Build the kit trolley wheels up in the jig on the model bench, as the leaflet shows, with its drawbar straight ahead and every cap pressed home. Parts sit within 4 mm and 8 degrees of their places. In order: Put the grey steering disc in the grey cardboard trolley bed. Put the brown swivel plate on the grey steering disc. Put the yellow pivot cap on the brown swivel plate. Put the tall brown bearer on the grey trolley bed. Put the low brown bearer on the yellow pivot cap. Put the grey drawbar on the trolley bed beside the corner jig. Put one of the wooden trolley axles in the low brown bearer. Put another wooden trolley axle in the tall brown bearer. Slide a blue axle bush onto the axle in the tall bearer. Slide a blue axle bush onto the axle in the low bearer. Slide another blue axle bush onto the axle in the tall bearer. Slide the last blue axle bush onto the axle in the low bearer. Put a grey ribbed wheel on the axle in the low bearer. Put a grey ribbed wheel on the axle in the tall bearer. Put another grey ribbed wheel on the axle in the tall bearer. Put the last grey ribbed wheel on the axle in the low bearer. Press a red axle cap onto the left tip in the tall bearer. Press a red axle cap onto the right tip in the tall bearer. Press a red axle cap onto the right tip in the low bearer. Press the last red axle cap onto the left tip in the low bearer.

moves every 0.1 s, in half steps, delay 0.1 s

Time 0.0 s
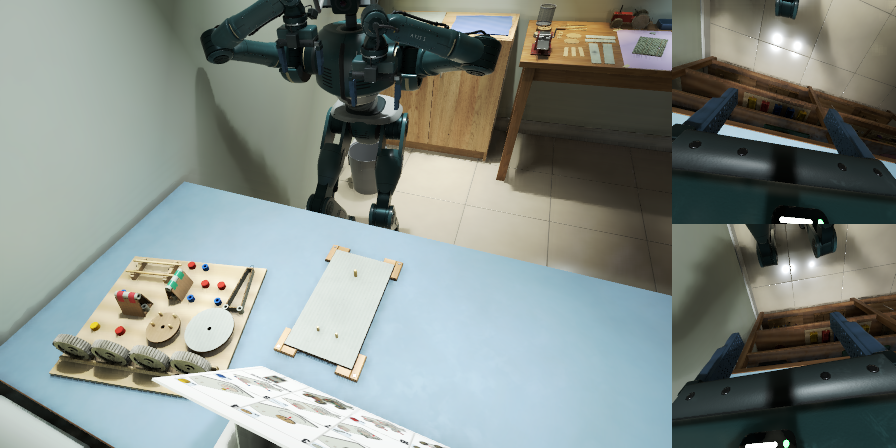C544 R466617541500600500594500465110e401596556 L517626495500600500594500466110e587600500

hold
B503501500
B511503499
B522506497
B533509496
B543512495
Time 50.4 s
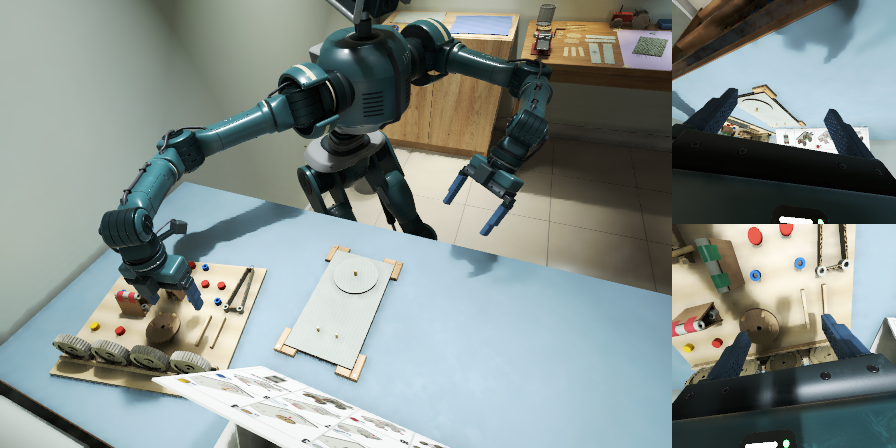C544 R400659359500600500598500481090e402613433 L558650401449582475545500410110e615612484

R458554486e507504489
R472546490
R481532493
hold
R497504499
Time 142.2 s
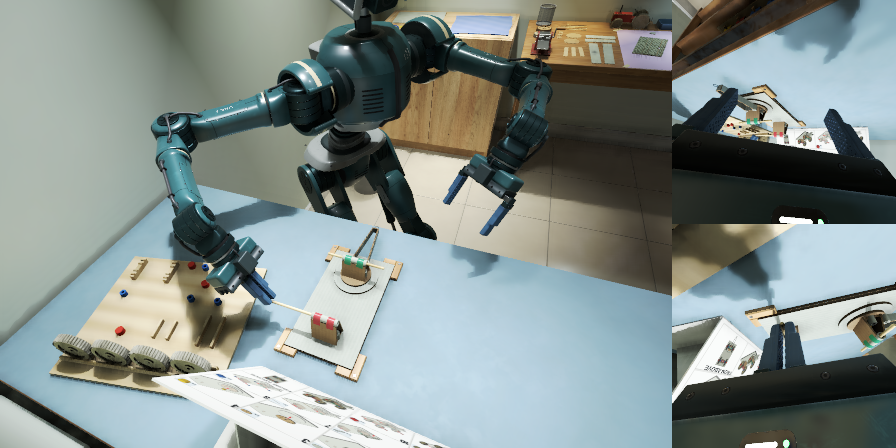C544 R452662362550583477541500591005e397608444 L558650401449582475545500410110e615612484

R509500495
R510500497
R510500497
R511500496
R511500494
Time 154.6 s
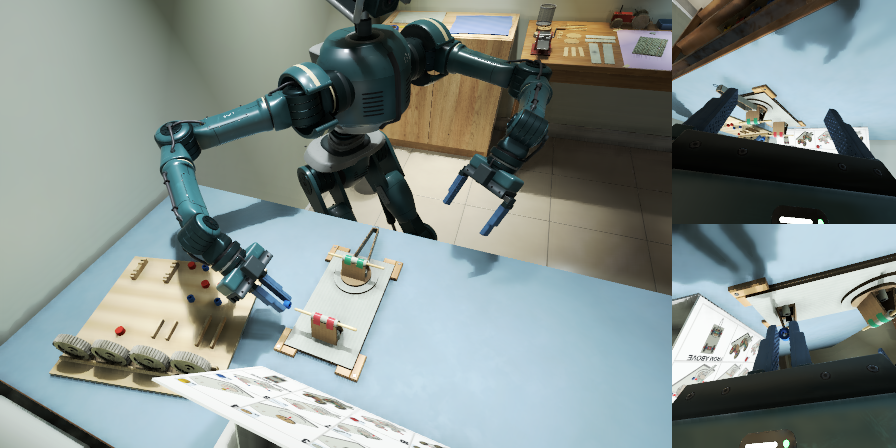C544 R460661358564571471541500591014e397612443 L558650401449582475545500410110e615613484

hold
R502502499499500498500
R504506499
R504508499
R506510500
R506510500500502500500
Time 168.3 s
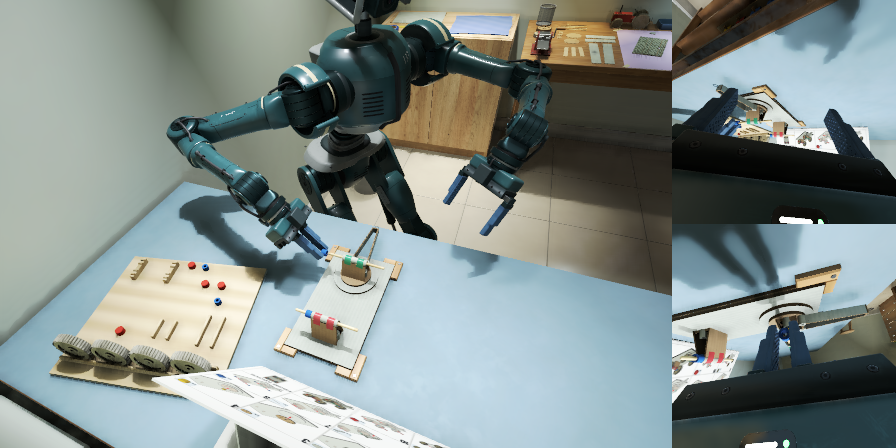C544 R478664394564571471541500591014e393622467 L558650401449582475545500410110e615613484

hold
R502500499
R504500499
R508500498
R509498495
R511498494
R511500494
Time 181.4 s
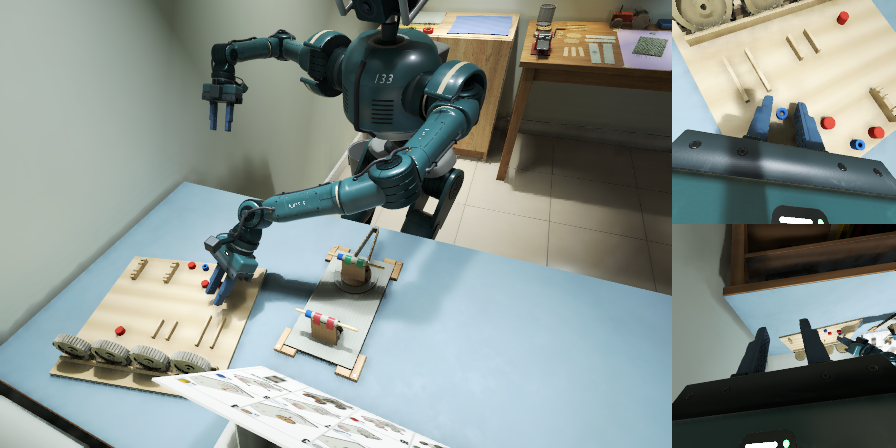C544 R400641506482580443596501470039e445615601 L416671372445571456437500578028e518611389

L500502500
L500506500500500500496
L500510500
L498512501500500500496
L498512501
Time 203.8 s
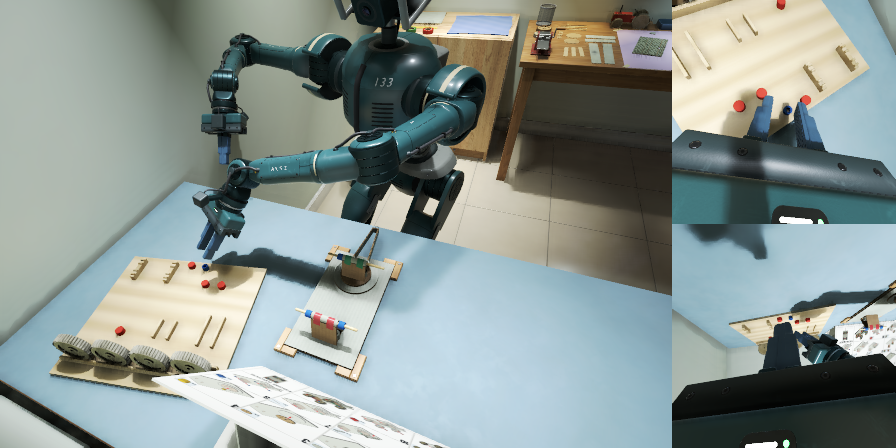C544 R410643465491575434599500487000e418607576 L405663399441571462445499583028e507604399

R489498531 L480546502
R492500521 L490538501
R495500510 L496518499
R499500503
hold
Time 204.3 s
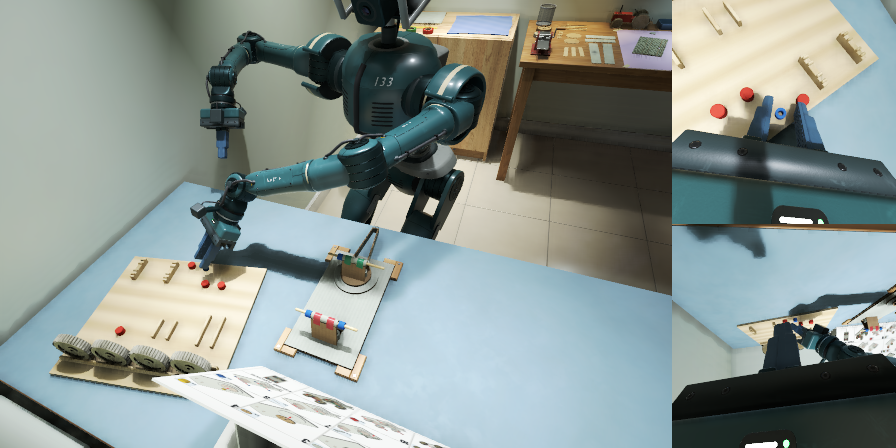C544 R409643470491575435599500487000e421608581 L402670399441571461446501584028e504609402

L500500500
hold
L500504500
L500508500500500500503
L500512500
L500512500
L500512500502500499494
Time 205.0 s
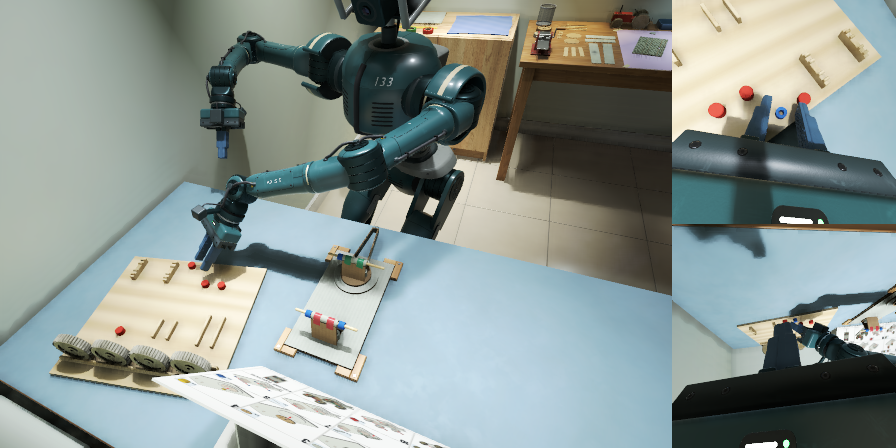C544 R409643470491575435599500487000e421608581 L402672399441571461446501584031e503610402

L499510498
L499510498500500500493
L500512500
L501510502
L500506500
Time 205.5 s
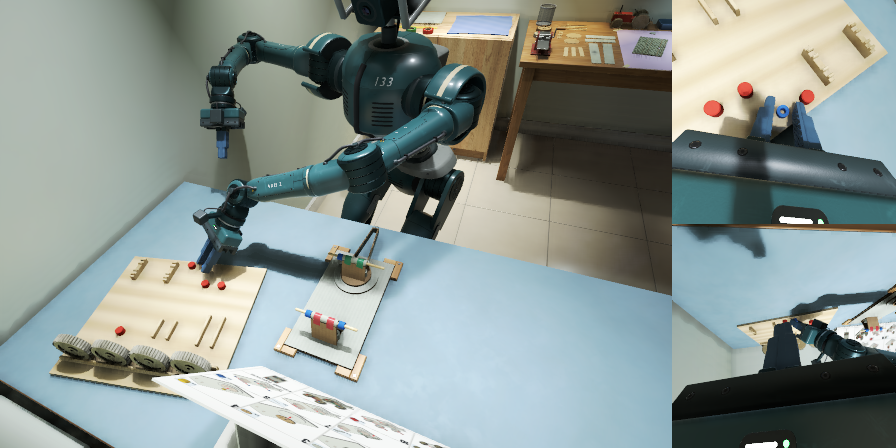C544 R409643470491575435599500487000e421608581 L402675399441571461446500584024e503612402

hold
hold
L500500500500500500492
hold
hold
L500500500500500500493
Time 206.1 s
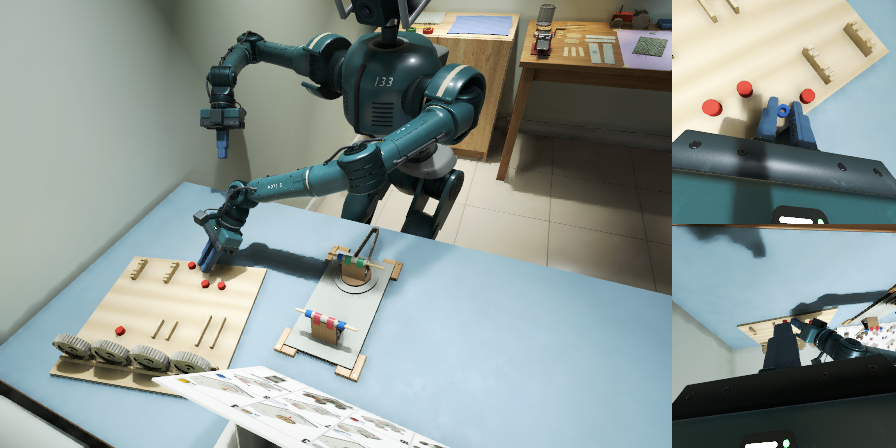C544 R409643470491575435599500487000e421608581 L402675399441571461446500584016e503612402

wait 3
L500500500500500500494
hold
hold
L502482499
L504464501
L515448500504498501500
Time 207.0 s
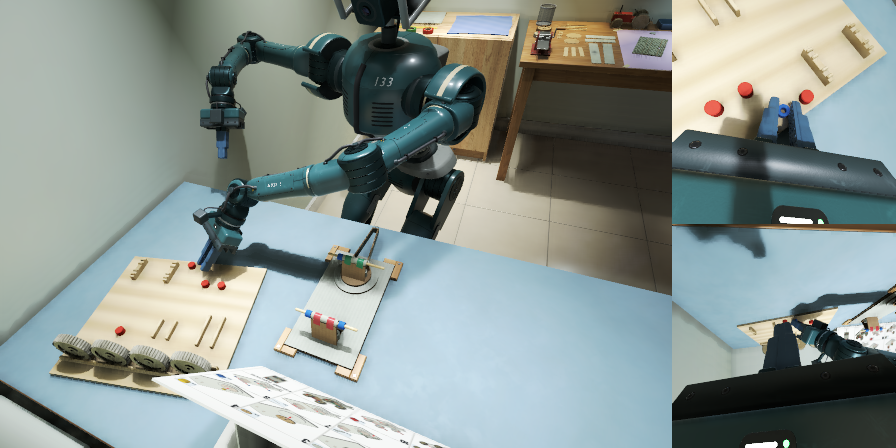C544 R409643470491575435599500487000e421608581 L402672399441571461446500584014e504610401

L528446495509494501500
L548454487517486501500
L563468480523480501500
L570476475528476502500
L572478477528476502500
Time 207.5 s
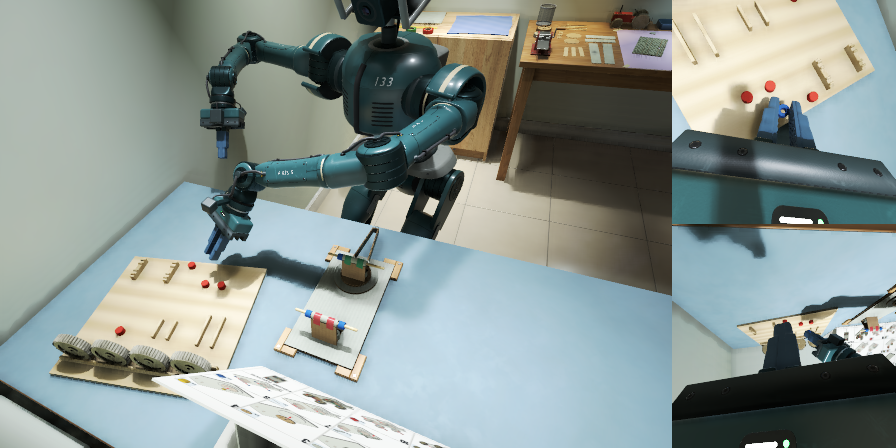C544 R409643470491575435599500487000e421608581 L415661395444576466435486575014e515603391

L574478476527476500500e562480459
L572476477527476500500
L572478477527476500500
L572478475528476502500
L572476475528476502500
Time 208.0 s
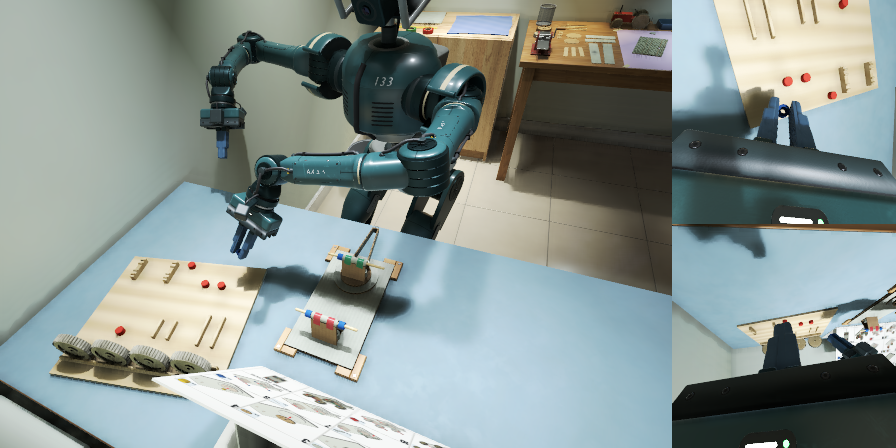C544 R409643470491575435599500487000e421608581 L434655389450583474421470554014e533599381

L572476477528476502500
L573478479527476500500
L571480479527476500500e572494483
L566486483528476502500
L559492487526476502500
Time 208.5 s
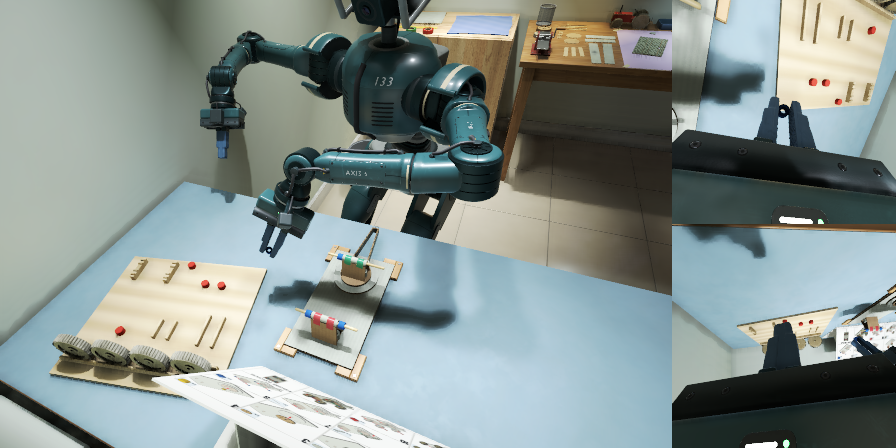C544 R409643470491575435599500487000e421607581 L453649384453587484413458526014e552599376

L554498491526476502500
R502500499 L550500492527476500500
R511502488 L551500494527478500500
R521504474 L551500494528478502500
R537506459 L550502492528476502500
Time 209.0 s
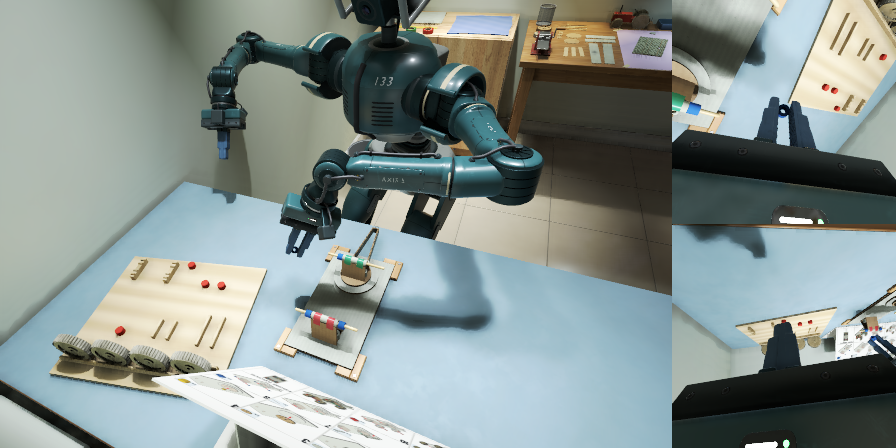C544 R411643468491575435599500487000e420607579 L467648382454589496411454496014e567602375

R550510446 L550500492526476502500
R559512435 L548500493526476502500
R563512429 L548500493528476502500
R565510429e464482407 L548500493528478502500
R566512430 L551500494526478502500e555504514
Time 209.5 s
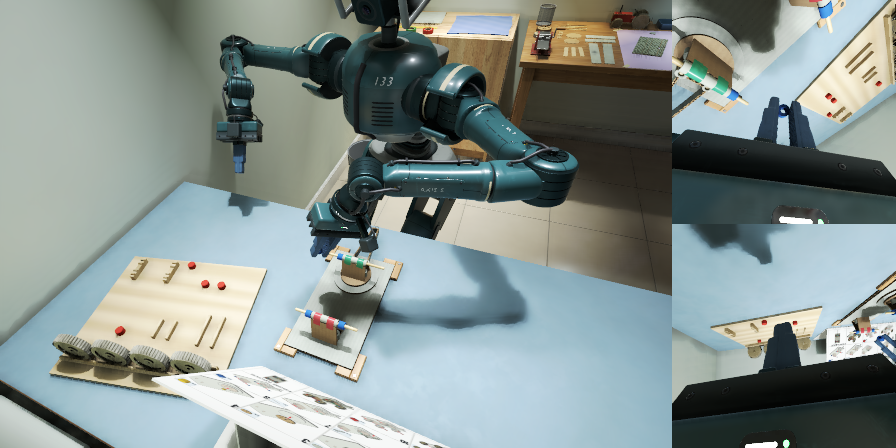C544 R426646451491575435599500487000e410604559 L480648381451587507417456466014e581605377

R564512431 L551500494525478500500
R564514431 L548498493528476502500
R563514429 L548500493528476502500
R563512429 L550498492528476502500
R563512429 L551500494526478502500
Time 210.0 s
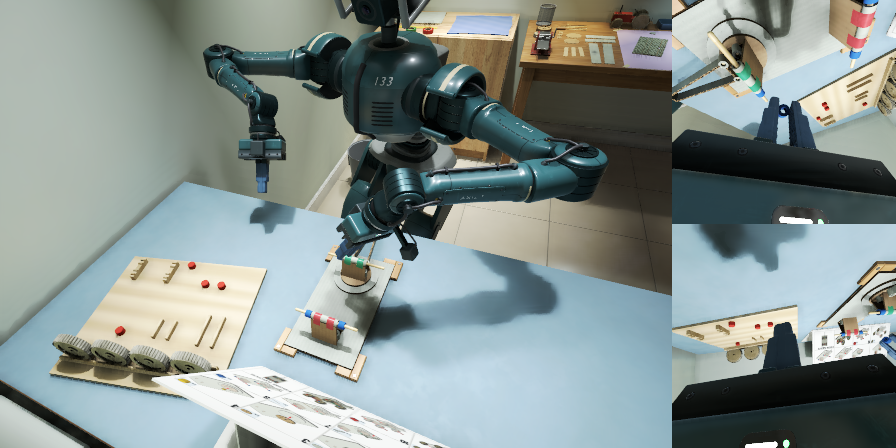C544 R443650432491575435599500487000e406602530 L493648379447583517428467439014e596607382

R563514429 L550502492526478502500
R565512429e523504394 L551506494528478502500
R563512429 L551510494527476500500
R563512429 L553520496527476500500
R561514430499500498500e540508409 L554528497526478502500
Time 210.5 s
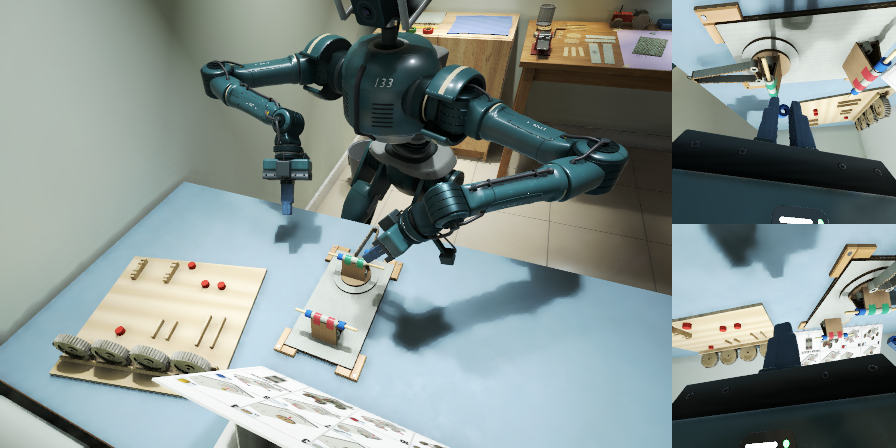C544 R460653414491575435599500487000e412604502 L506650377442577525444484419014e609610389

R557526429 L556534499526478502500
R549536432 L551532496526478502500
R539540439 L533536498519482500500
R530534448e535520453 L515540501513488500500
R520528464 L499536504
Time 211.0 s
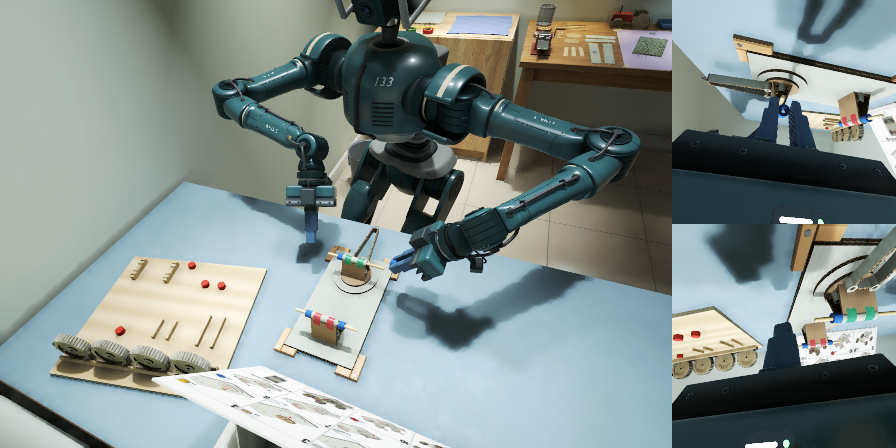C544 R472662397491575435599500486000e424609484 L517660377436571529458499409014e618611397

R515518476 L493528504
R508510487 L492516502500500500500
hold
hold
hold
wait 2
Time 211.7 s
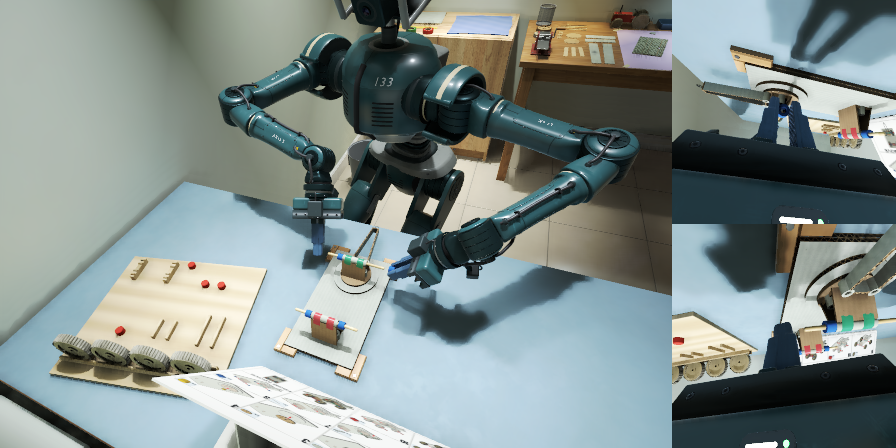C544 R475664393491575435599500487000e426611481 L516664378435570529459500409014e617611396

R504500499 L498500501
R509500495 L494502502
R511500494 L492502502
R511500494 L492502502
R511500494 L492502502
R509500495
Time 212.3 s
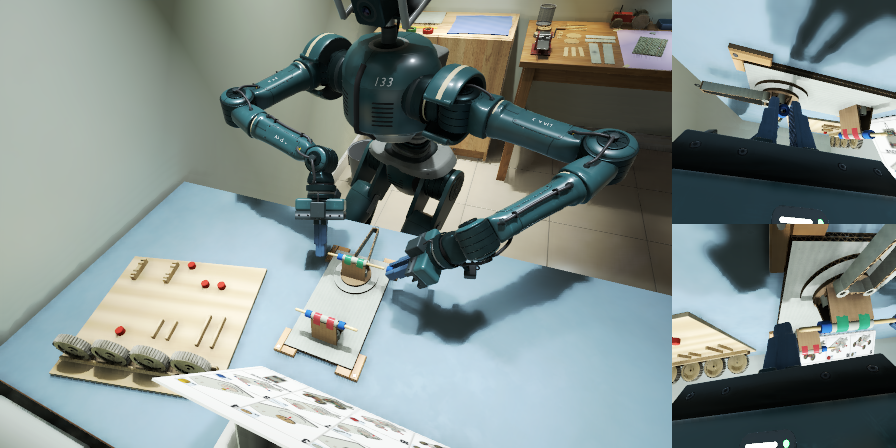C544 R477664392491575435599500487000e428611479 L514664378435570529459500409014e616611395

R504500499
hold
hold
hold
L499500503
L499498503500502500500
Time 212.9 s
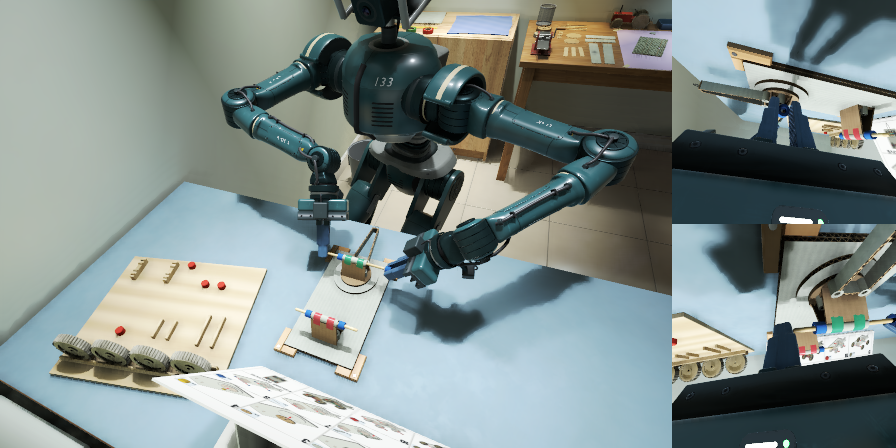C544 R478664392491575435599500487000e428611479 L514664378435570529459500409014e616611395

L499498503
L496500501
L494500502
L494500502
L494500502
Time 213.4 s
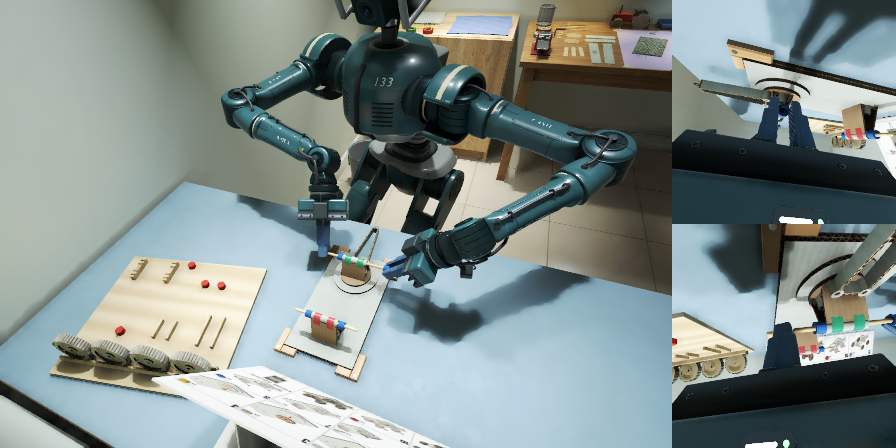C544 R478664392491575435599500487000e428611479 L513664379436570530458500409014e615611394

L493500504
L489500506
L489500506
L491500505
L491500505
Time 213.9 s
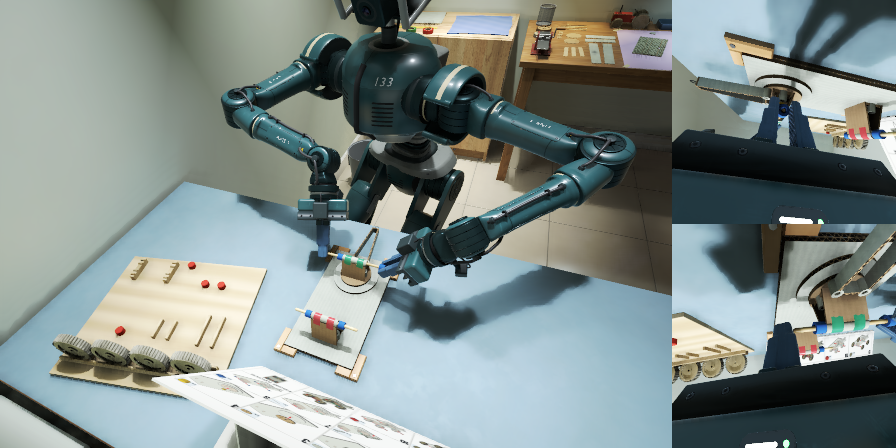C544 R478664392491575435599500487000e428611479 L511664380436571530458500409014e614611393

L489500506
L489500506
L490500503
L490500503
L490500503
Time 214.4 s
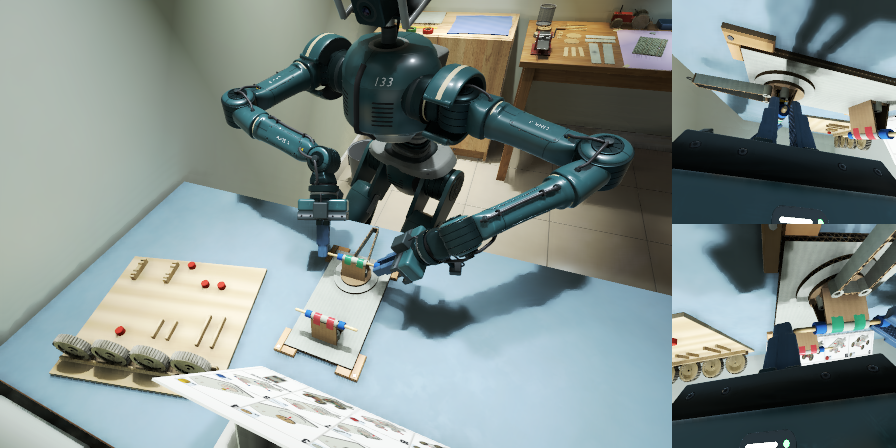C544 R478664392491575435599500487000e428611479 L508664381436570530458500409014e612611392

L491500505
L491500505
L489500506
L489500506
L491500505
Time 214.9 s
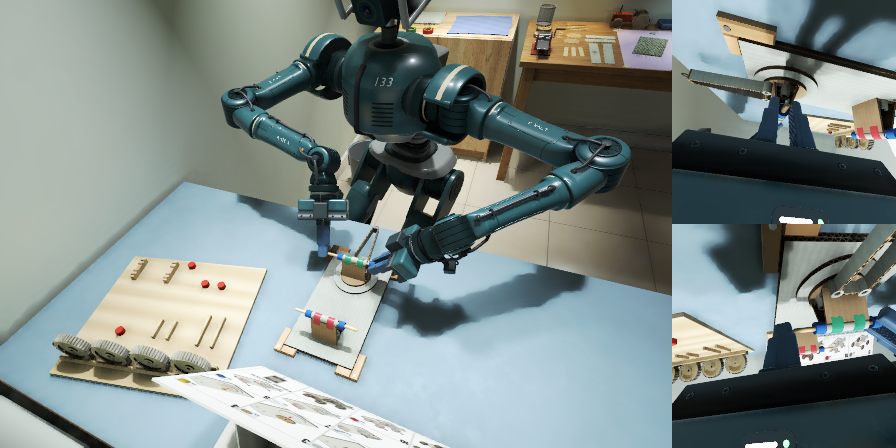C544 R478664392491575435599500487000e428611479 L505664383436571530458500409014e610611390

L492500502
L496500501
hold
hold
L500500500500500500515
L500500500500500500512
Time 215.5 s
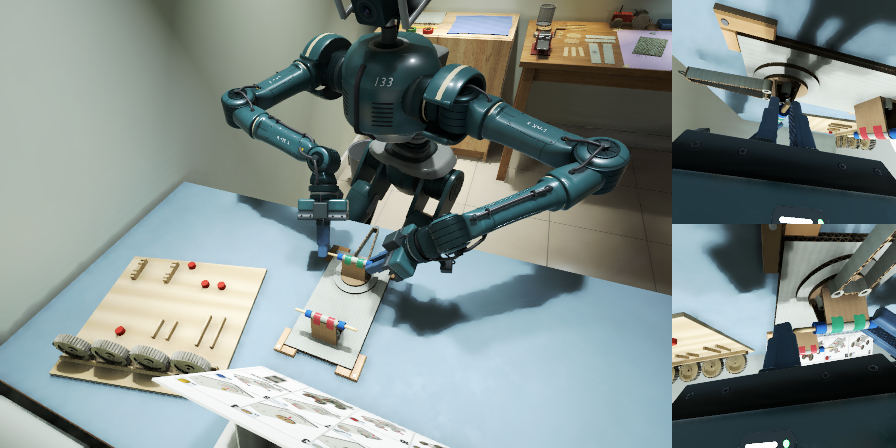C544 R478664392491575435599500487000e428611479 L504664383436570530458500409015e610611390

hold
hold
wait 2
R492488502 L502496499
R483474506501500502500 L504492499
R477462505503496501500 L506486498
